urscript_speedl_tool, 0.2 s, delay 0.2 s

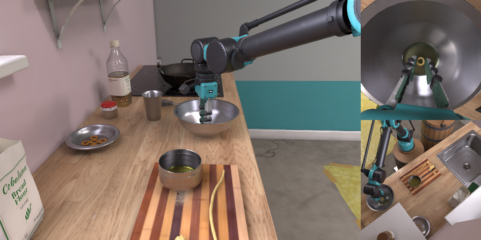R 74 414 826, 0 100 0, -24 0 97, 23. Camera 439, -1 43 90, 100 3 0

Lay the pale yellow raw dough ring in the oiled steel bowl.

speedl(in_tool([0.000, 0.000, 0.000, 0.00, 0.00, 0.00]), a=5)
rq_move(157)
